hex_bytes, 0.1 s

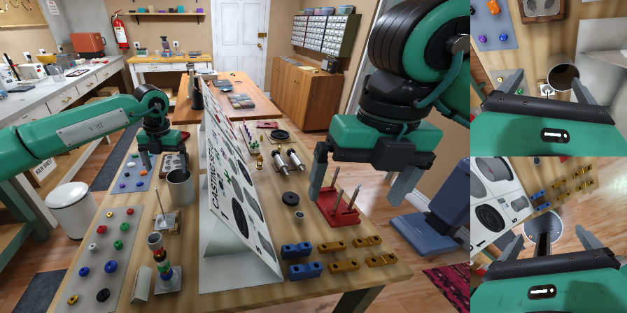R 183 227 236, 0 100 0, 100 0 -9, 110. L -208 380 510, 0 100 1, 100 0 -9, 102. Base. Camera 1365, 0 55 83, 100 0 0

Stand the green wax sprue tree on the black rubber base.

8008008008008008000007EA87D80080080080012A800800800
